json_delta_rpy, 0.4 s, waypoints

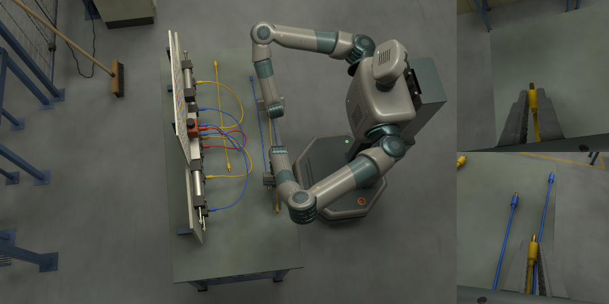R 469 -250 897, 2 -72 -70, -100 -4 1, 15. L 503 331 903, 8 70 -71, 99 -11 -1, 15. Base. Camera 706 783 2715, -1 -38 -93, -99 11 -4

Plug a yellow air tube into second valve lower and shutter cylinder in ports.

{"right": {"position": {"x": -3.5, "y": -0.9, "z": -28.6}, "rotation": {"roll": 0.7, "pitch": 0.1, "yaw": 0.0}, "grip": 0.23}, "left": {"position": {"x": -1.5, "y": 0.3, "z": -22.8}, "rotation": {"roll": -0.2, "pitch": -0.2, "yaw": -0.1}, "grip": 0.00}, "base": {"forward": -0.1, "left": 0.0, "turn_left": 0.0}}
